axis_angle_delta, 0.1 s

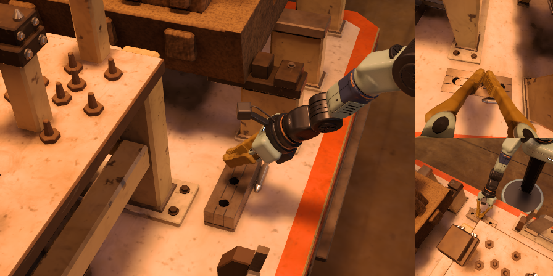R 557 -101 103, 71 -2 -70, -6 -100 -3, 0. Camera 289 702 934, 27 -68 -68, -94 -35 -3

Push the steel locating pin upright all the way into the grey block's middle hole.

position: -0.8 -0.6 0.1; rotation: -0.84 0.52 -0.15 3.7; gripper: 3.1
